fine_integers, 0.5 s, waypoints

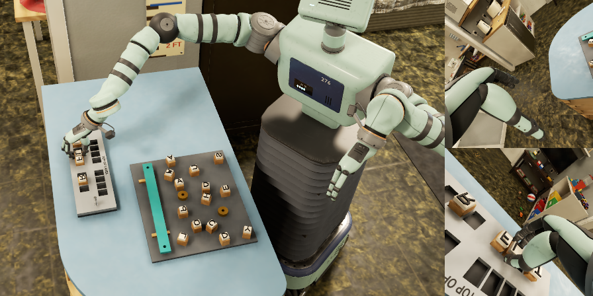R 671 -461 35, 0 0 -100, 83 -56 0, 21, tips 14 22 104, 19 55 105, 3 56 105. L 484 283 336, 0 0 -100, -100 0 0, 81, tips 13 10 103, 18 -89 104, 3 -90 105. Base. Camera 1359 541 1308, -57 -39 -72, -63 77 8
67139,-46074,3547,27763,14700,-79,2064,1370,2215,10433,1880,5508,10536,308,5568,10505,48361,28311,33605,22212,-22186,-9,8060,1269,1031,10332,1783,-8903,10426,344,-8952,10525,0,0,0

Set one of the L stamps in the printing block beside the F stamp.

67164,-46058,3503,27760,14711,-78,3097,1335,1573,10453,1870,6127,10552,301,6066,10520,48386,28300,33596,22215,-22191,1,8060,1269,1031,10332,1783,-8903,10426,344,-8952,10525,0,5,-2
